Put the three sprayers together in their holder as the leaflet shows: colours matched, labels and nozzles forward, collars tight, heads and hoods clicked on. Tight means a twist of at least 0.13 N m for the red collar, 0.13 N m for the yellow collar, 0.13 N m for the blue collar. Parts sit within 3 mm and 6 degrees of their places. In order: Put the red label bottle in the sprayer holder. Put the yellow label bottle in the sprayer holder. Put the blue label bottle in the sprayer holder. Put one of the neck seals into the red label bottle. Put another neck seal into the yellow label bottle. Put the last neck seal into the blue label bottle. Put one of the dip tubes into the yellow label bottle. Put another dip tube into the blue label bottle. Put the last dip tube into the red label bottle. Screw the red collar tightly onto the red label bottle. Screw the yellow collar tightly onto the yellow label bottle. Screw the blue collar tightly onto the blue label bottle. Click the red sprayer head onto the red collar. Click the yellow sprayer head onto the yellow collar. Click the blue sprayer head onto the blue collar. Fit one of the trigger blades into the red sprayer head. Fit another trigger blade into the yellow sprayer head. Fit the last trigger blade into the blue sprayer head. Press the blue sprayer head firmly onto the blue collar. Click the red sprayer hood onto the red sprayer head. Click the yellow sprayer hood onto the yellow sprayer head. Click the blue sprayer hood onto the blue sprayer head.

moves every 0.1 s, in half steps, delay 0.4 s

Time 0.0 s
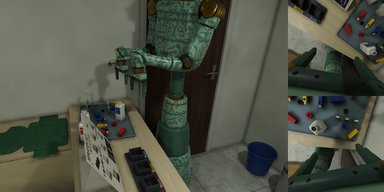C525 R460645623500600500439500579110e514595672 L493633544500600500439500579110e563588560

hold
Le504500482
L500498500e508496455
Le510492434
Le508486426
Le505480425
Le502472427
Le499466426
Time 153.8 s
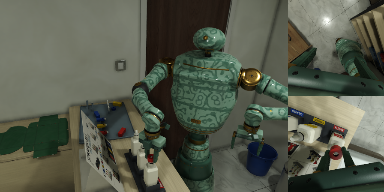C525 R511667438500600500580500440033e497614509 L632678468500600500410500543110e704619474

R498502501500442500500
R501504502500442500500
R501504502500442500500
R501504502500440500500
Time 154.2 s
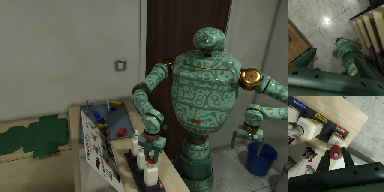C525 R511668438500600500593500464033e498616509 L632678468500600500410500543110e704619474

R500504500500442500500
R500504500500442500500
R500504500500444500500
R501502502500466500500
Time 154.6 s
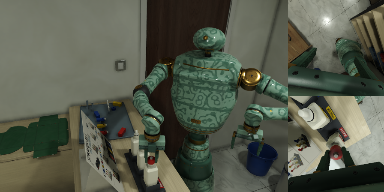C525 R511669438500600500600500506033e499618509 L632678468500600500410500543110e704619474

hold
R498498501498498501500
hold
hold
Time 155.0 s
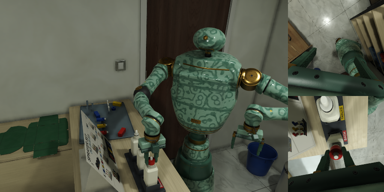C525 R511670438500600500591500542033e499619509 L632678468500600500410500543110e704619474

hold
R500498500
R500500500
R500504500
R498506501500524500500
R498504501500568500500e496490500
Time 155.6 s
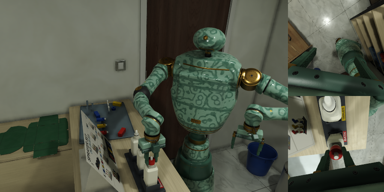C525 R511670438500600500591500542033e499619509 L632678468500600500410500543110e704619474

R498504501500602500500
R498504501500614500500
R498504501501614502500
R498504501501614502500
R498504501500616500500
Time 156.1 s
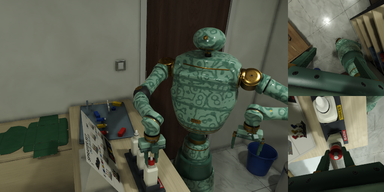C525 R511671438500600500599500512033e498618509 L632678469500600500410500543110e704619474

R499504503500614500500
R501504502500614500500
R501504502500614500500e496484497
R501504502500614500500
